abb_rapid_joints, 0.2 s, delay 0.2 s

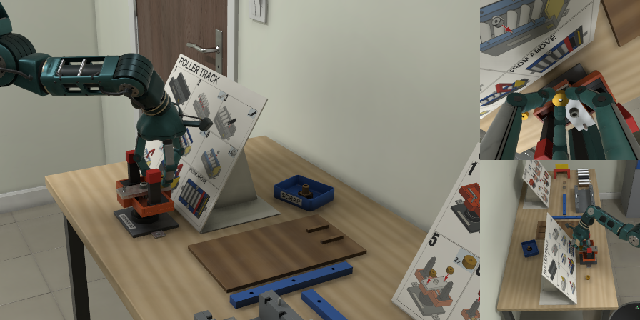R joints 70 22 73 38 -81 110, 301 -398 92, 0 1 -100, -100 1 0, 19, tips 0 -17 153, 16 9 152, -15 9 152. Torso joints 840. Base. Camera -615 -1254 646, 75 54 -38, 59 -81 1
MoveAbsJ [69.5,22.3,73.4,37.6,-81.4,110.1], vmax, fine, tool0;
g_MoveTo 19.0;
Set_thumb [0.0,-17.4,152.7];
Set_index [15.8,9.1,152.1];
Set_middle [-15.4,8.9,152.0];
Set_torso [839.7];
Set_base [0.0,0.0,0.0];

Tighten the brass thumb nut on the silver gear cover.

MoveAbsJ [69.4,22.4,73.6,37.2,-81.6,109.8], vmax, fine, tool0;
g_MoveTo 19.6;
Set_thumb [0.0,-18.6,152.7];
Set_index [17.0,9.2,152.1];
Set_middle [-16.5,9.0,152.1];
